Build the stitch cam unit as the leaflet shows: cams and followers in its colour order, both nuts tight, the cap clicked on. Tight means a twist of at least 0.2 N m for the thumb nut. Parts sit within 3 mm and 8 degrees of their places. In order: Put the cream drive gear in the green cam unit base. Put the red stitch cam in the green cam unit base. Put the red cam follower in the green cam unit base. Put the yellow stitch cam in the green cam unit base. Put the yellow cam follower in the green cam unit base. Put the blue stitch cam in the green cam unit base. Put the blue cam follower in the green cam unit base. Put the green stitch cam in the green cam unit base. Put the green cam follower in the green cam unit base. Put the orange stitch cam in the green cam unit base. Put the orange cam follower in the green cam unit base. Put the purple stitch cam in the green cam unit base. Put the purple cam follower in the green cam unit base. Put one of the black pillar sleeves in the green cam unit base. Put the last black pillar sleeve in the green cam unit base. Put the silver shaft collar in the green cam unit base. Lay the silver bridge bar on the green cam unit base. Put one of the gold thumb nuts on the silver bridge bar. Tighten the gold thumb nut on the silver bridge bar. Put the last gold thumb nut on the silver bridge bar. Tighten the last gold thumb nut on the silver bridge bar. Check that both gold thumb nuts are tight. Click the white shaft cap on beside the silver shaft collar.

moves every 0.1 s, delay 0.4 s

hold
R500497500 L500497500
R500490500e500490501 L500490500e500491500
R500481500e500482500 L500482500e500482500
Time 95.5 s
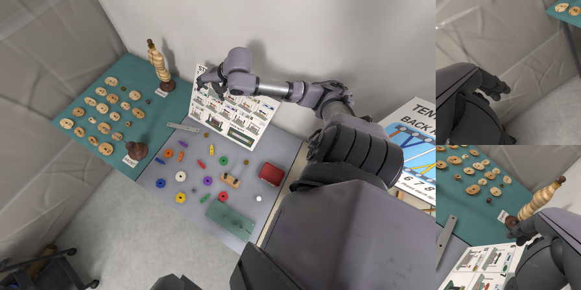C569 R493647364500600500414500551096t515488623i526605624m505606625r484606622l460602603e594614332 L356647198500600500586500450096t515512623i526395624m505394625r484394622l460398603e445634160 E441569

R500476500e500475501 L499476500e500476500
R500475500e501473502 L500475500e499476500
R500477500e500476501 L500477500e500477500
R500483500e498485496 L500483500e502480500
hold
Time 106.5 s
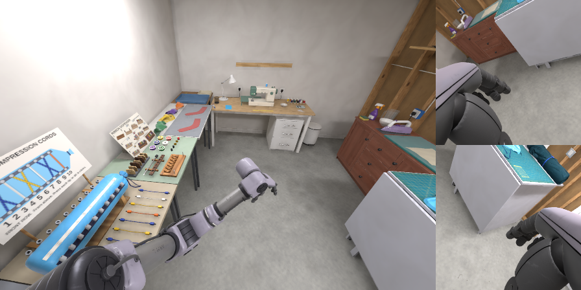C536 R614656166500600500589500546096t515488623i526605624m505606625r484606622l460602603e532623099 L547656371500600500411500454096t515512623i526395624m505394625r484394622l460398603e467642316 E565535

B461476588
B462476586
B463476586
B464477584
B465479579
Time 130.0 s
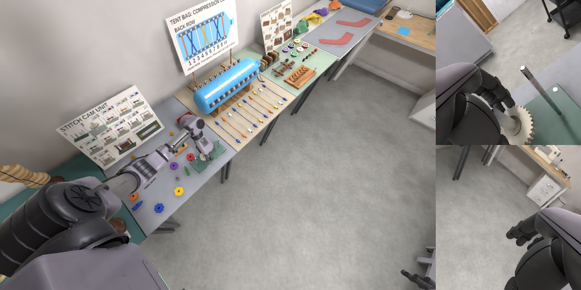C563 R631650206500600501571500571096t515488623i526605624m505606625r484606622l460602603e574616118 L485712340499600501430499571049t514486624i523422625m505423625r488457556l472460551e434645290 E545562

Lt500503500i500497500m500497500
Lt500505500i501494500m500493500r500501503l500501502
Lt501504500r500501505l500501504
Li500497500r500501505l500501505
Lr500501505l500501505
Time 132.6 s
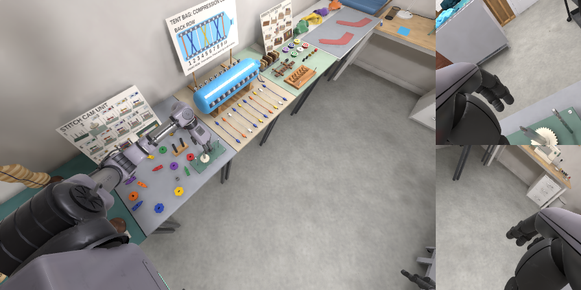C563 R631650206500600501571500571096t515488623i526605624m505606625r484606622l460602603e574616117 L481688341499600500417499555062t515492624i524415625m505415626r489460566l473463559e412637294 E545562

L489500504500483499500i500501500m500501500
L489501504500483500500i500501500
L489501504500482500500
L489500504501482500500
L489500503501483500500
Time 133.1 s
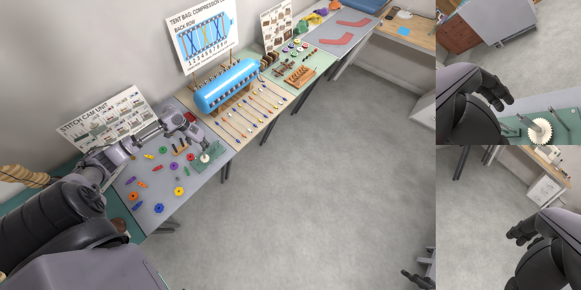C563 R631650206500600501571500571096t515488623i526605624m505606625r484606622l460602603e574616117 L476688343499600500405499531061t515491624i524415625m505415626r489460566l473463559e401631293 E545562

L489502502500483500500t500499500m500501500
L489504500500483500500i500501500
L489505499500483500500
L491506498500483500500
L491507498500483500500
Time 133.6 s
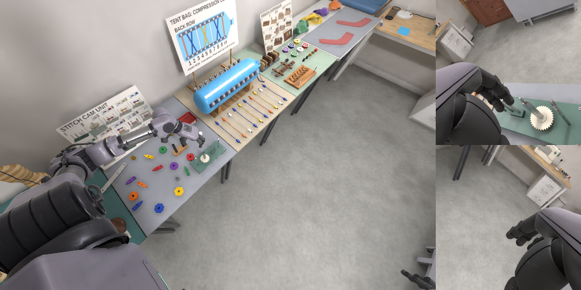C563 R631650206500600501571500571096t515488623i526605624m505606625r484606622l460602603e574616117 L471688345499600500400499500060t515491624i524416625m505416626r489460566l473463559e390623292 E545562

L491507497501483500500
L491509497501483500500
L493515498500488500500
L495522499500492500500
L497528500
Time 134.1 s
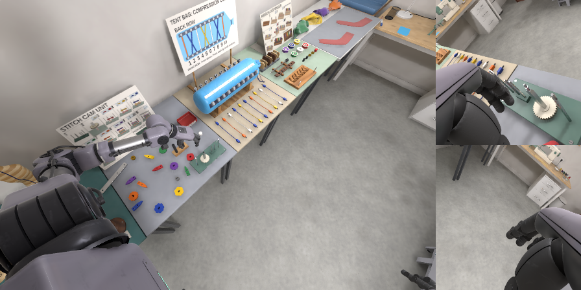C563 R631650206500600501571500571096t515488623i526605624m505606625r484606622l460602603e574616117 L465691344499600499406499467058t515490624i524417625m505417626r489460566l473463559e383619286 E545562

L499533499
L500535499
L501534499
L500527500
L500520501
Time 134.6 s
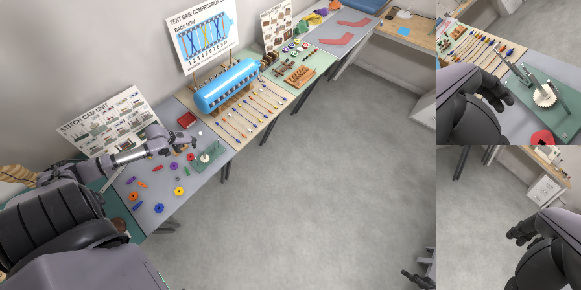C563 R631650206500600500571500571096t515488623i526605624m505606625r484606622l460602603e574616118 L462701343499600499412499452058t515490624i524417625m505417626r489460566l473463559e387630277 E545562

L500510500
hold
hold
hold
L500503500
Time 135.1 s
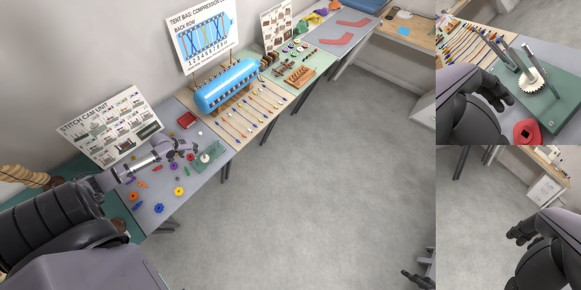C563 R631650206500600500571500571096t515488623i526605624m505606625r484606622l460602603e574616118 L462715343499600499412499453058t515490624i524417625m505417626r489460566l473463559e395639272 E545562

L500506501
L500510501
L500512501
L500514501
L500514502
L499512501
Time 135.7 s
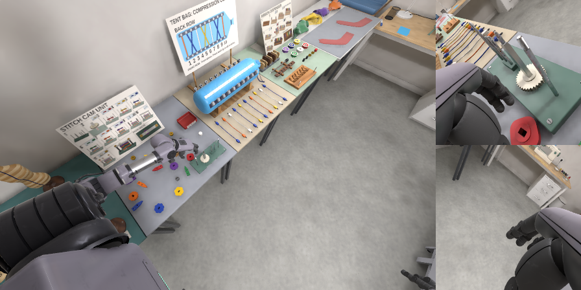C563 R631650206500600501571500571096t515488623i526605624m505606625r484606622l460602603e574616118 L462716343499600499412499453058t515490624i524417625m505417626r489460566l473463559e396639272 E545562

L500508500
L500504499
L500502500
hold
hold
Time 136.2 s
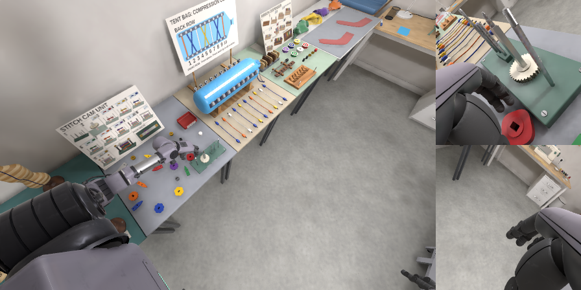C563 R631650206500600501571500571096t515488623i526605624m505606625r484606622l460602603e574616118 L462723344499600499412499453058t515490624i524417625m505417626r489460566l473463559e401642271 E545562

Lt500496500i500503500m500503500
Lt500495500i500505500m500505500
Lt500495500
Lt500496500i500505500m500505500
Lt500496500i500505500m500505500
Lt500496500i500505500m500505500
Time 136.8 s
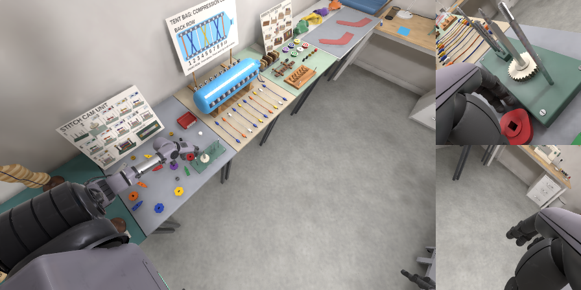C563 R631650206500600501571500571096t515488623i526605624m505606625r484606622l460602603e574616118 L462724344500600500412500453053t515487624i524419625m505419625r489460566l473463559e401643271 E545562

Lt500501500i500499500m500505500
Lt499500500i500501500m500500501
Lt500495499i500503499m500501499r500500499
Lt501489499i500505499m500503499r500500497l500499498
Lt501487498i500506499m500505499l500500497
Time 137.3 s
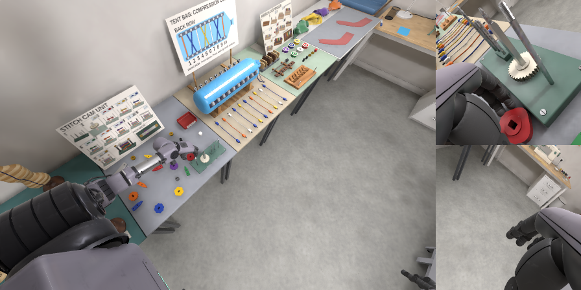C563 R631650206500600501571500571096t515488623i526605624m505606625r484606622l460602603e574616118 L462724344500600499412499453045t515484625i523424626m505425625r489460566l473463559e401643271 E545562

Lr500500497
Li499507500m500506499r500500497l500500498
Ll500500498
Li499507499r500500497l500500498
hold
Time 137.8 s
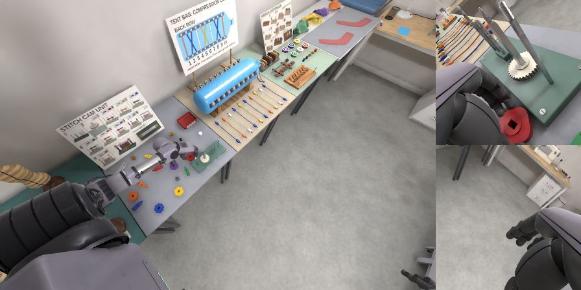C563 R631650206500600501571500571096t515488623i526605624m505606625r484606622l460602603e574616118 L462724344500600499412499453043t515482624i523424625m505425625r489460563l473463557e401643271 E545562

Lr500499497l500499498
hold
hold
L500499499r500499498l500499498
L500496500
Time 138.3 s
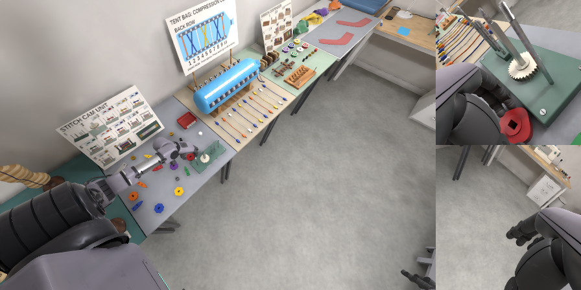C563 R631650206500600501571500571096t515488623i526605624m505606625r484606622l460602603e574616118 L462724344500600499412499453043t515483624i523424625m505426625r489459559l473463554e401643271 E545562

L500493501
L500490501
L501487501500501500500
L502482501
L504474502500502500500
L505466501500504500500
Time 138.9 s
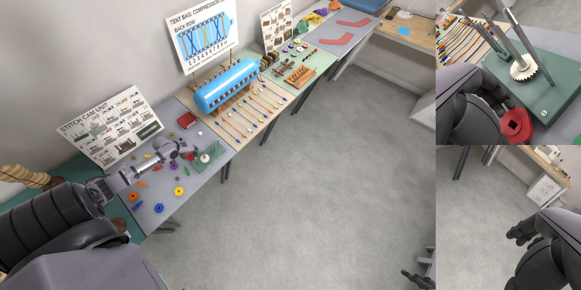C563 R631650206500600501571500571096t515488623i526605624m505606625r484606622l460602603e574616118 L462722344499600499412499453043t515483624i523424625m505426625r488458556l472461551e400642271 E545562

L506460503500505500500
L505460502500504500500
L508461501499504499500
L513463500499505499500
L521470499500507500500
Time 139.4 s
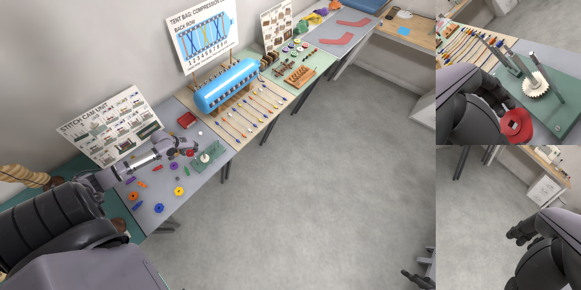C563 R631650206500600501571500571096t515488623i526605624m505606625r484606622l460602603e574616118 L464709345499600500410499456043t515483624i523424625m505426625r488458556l472461551e394637274 E545562

L528479496500508500500
L531488493500508500500
L530494491499506500500
L526500490499504500500
L521504491500503500500t502488498r500499500l500499500
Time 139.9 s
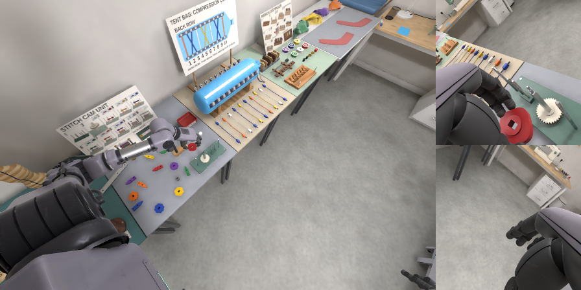C563 R631650206500600501571500571096t515488623i526605624m505606625r484606622l460602603e574616117 L471691344499600500406499465043t515483624i523424625m505426625r488458556l472461551e388628283 E545562

L513507494
L505507497500501500500
L500504500
hold
hold
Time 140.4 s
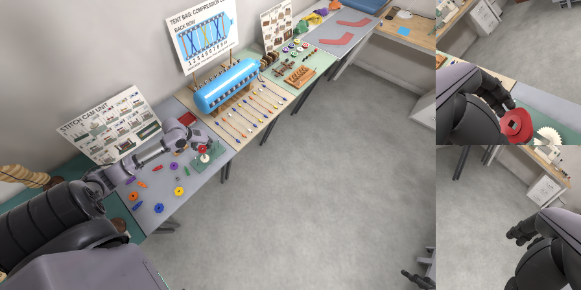C563 R631650206500600500571500571096t515488623i526605624m505606625r484606622l460602603e574616118 L484690340499600499404499473043t515483624i523424625m505426625r488457556l472460551e402640279 E545562

L500502501501501499500
L499504501
L499508500
L499511500
L500513500
L499512500
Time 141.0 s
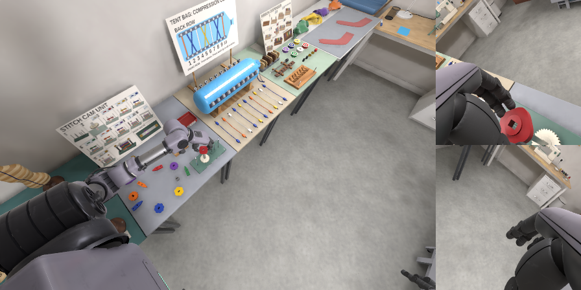C563 R631650206500600501571500571096t515488623i526605624m505606625r484606622l460602603e574616118 L484692340500600500403500474043t516483624i523424625m505426625r488457556l472460551e404642278 E545562

L500510500
L500510500
L501509500
L500508500
L499509500
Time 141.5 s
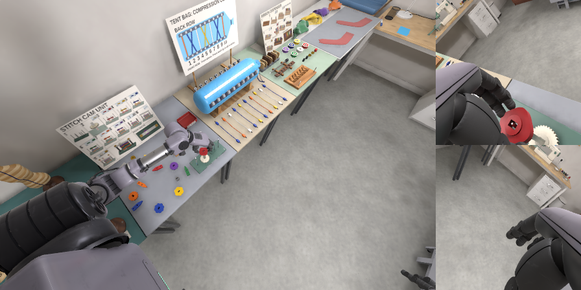C563 R631650206500600501571500571096t515488623i526605624m505606625r484606622l460602603e574616118 L484698340500600500403500475043t516483624i523424625m505426625r488457556l472460551e406644276 E545562

L500511500t500488498
L500513500
L500511500
L500507500
hold
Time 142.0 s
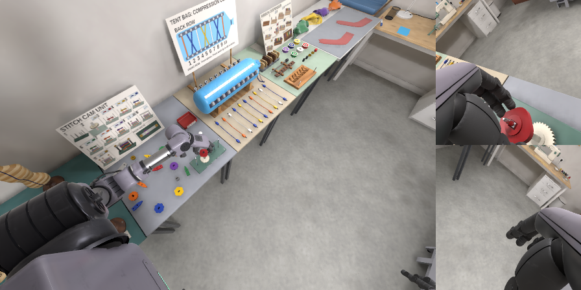C563 R631650206500600501571500571096t515488623i526605624m505606625r484606622l460602603e574616118 L484702340500600500403500475043t516483624i523424625m505426625r488457556l472460551e409645274 E545562

hold
hold
Lt500494499i500503499m500503499
Lt501500500i500501500m500501500
Lt500501500i500499500m500499500
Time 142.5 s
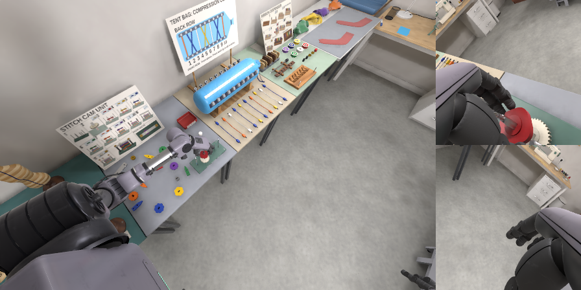C563 R631650206500600501571500571096t515488623i526605624m505606625r484606622l460602603e574616118 L484706340500600500403500475043t515483624i523424625m505426625r488457556l472460551e410646273 E545562

hold
Lt500501500i500499500m500499500
Li500499500m500498500
Lt500504500i500496500m500496500
Lt500503500
Lm500496500r500502504l500502504
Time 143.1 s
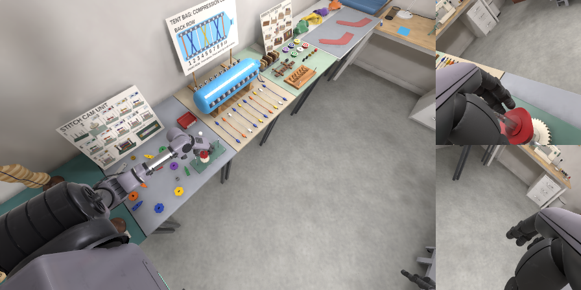C563 R631650206500600501571500571096t515488623i526605624m505606625r484606622l460602603e574616118 L484706340500600500403500475046t515485624i523423625m505425625r488457556l472460551e410646273 E545562

Lr500501505l501502505
Lr500501505l501502506
Lr500501505l500501504
Lr500501504l500500503
Lr500501504
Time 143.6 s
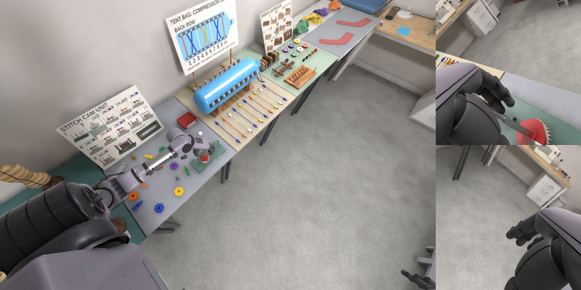C563 R631650206500600501571500571096t515488623i526605624m505606625r484606622l460602603e574616118 L484706340500600500403500475053t515488624i524419625m505420625r488457557l472460552e410646273 E545562

hold
L500497500
L500490500
L499480500
L499471500
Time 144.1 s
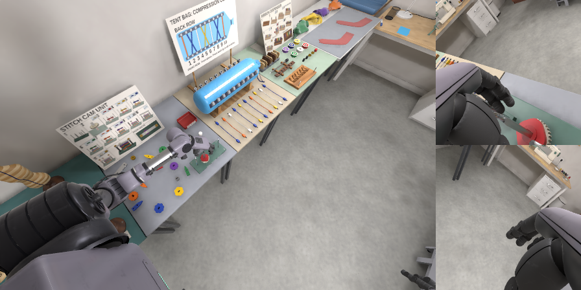C563 R631650206500600501571500571096t515488623i526605624m505606625r484606622l460602603e574616118 L484706340500600500403500475054t515488624i524419625m505419625r489460565l473462559e410646273 E545562

L498466500500501500500
L497466499500502500500
L491474496500505500500t500498500i500501500m500501500
L483487491500510500500
L476498488499515500500
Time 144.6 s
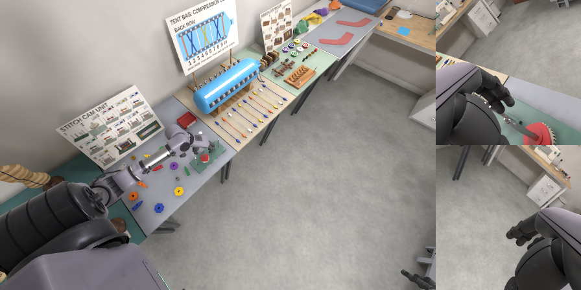C563 R631650206500600501571500571096t515488623i526605624m505606625r484606622l460602603e574616118 L484699340500600500403500475054t515488624i524419625m505419625r489460566l473462559e406644275 E545562

L474501486499516500500t500494500i500503500m500503499r500500499
L474501486499516500500t500499500i500501500m500502500r500501500
L475502485499516500500t500498500i500501500
L476502487499516500500t500494500i500504500m500504500r500500498l500500499
L476502487499516500500t500500501i500501500m500501500r500499500l500500501
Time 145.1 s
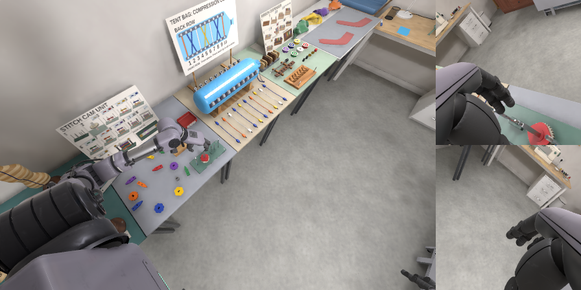C563 R631650206500600501571500571096t515488623i526605624m505606625r484606622l460602603e574616117 L478689337500600501401500488052t515487624i524420625m505420625r489460566l473462559e393632283 E545562

L475502487500515500500t500496500i500503500m500503500r500499500l500501500
L475503488500515500500t500502500i500501500m500501500r500500501l500500501
L476506490499515501500t500498500
L477509494499514501500t500501500
L476512497499513500500t500498500i500501500m500501500
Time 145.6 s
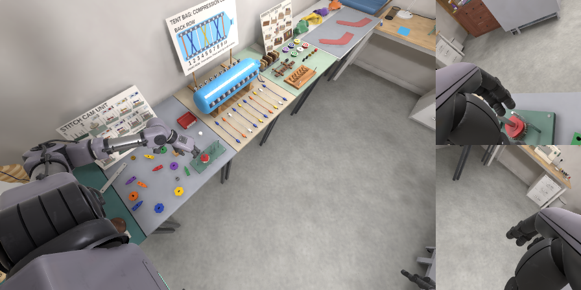C563 R631650206500600501571500571096t515488623i526605624m505606625r484606622l460602603e574616117 L464689329500600500402500518043t515482625i523423625m505423625r489460565l473462559e379607293 E545562

L474514499500513500500t500494499i500503500m500503500r500500499l500500499
L473515498500514500500t500499500m500502500r500500501l500501500
L471516497500515500500t500496500m500502500r500500499l500500499
L469517498500517501500t500501500r500500501l500500501
L468517499500518501500t500498500i500501500m500501500l500499500
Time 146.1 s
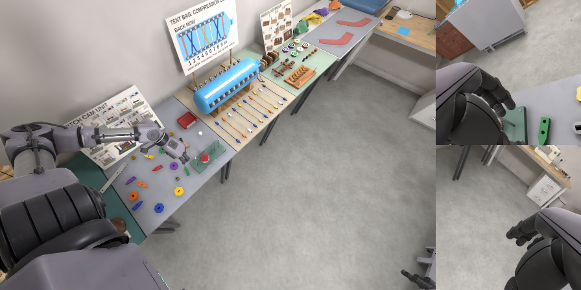C563 R631650206500600501571500571096t515488623i526605624m505606625r484606622l460602603e574616118 L453693326499600500408499540041t515481625i523424625m505425625r489460566l473462560e378599297 E545562

L468518500499518501500t500494499i500504499m500504499r500500499l500500499
L468518501499517500500t500501500i500499500m500500501r500501500l500501500
L468519502500517500500t500497500i500502500m500502500r500500499l500500499
L469518504501516501500t500502501i500500501m500500501r500500501l500500501
L472519505501515501500t500501500i500499500m500501500
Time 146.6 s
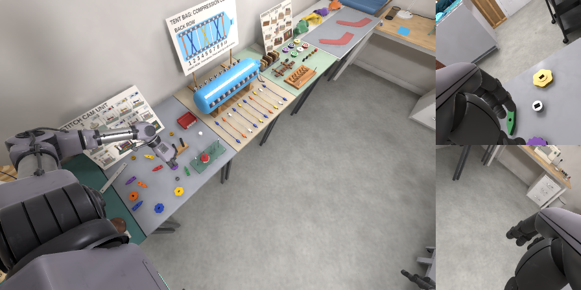C563 R631650206500600501571500571096t515488623i526605624m505606625r484606622l460602603e574616117 L438701325500600501423499564035t515477624i523427625m505428625r489460566l473462560e379604294 E545562

L478520504500512501500i500501500
L486519503500507501500
L494516501500503501500
L498511501
hold
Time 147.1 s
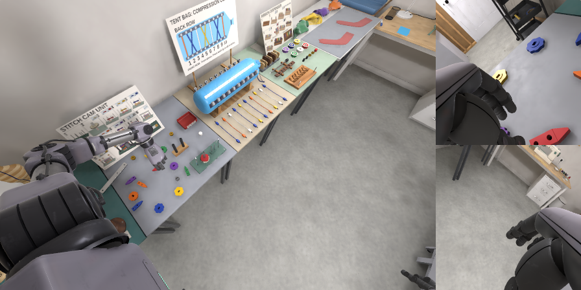C563 R631650206500600501571500571096t515488623i526605624m505606625r484606622l460602603e574616118 L421712326500600500446500584032t515476624i523429625m505430626r489460566l473463560e384618289 E545562

hold
hold
L500502500
L500505500
L501507500
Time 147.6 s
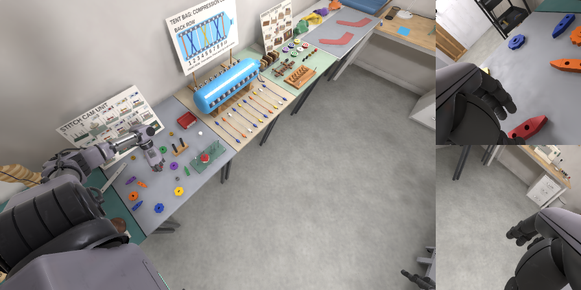C563 R631650206500600501571500571096t515488623i526605624m505606625r484606622l460602603e574616118 L418718327500600500450500587031t515476624i523430625m505430626r489460566l473463560e388623288 E545562

L501509500
L501510501
L500510500
L500508500
L500506499
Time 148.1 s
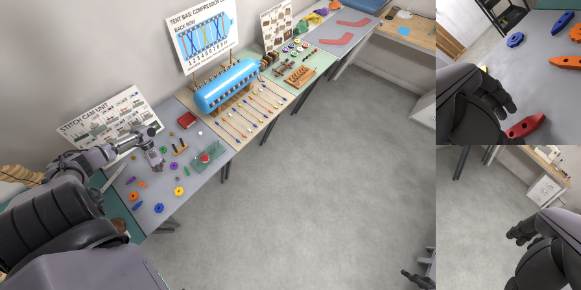C563 R631650206500600501571500571096t515488623i526605624m505606625r484606622l460602603e574616118 L418720327500600500450500587031t515476624i523430625m505430626r489460566l473463560e390626287 E545562

hold
L500501500
hold
hold
Lt500497500i500503500m500504500
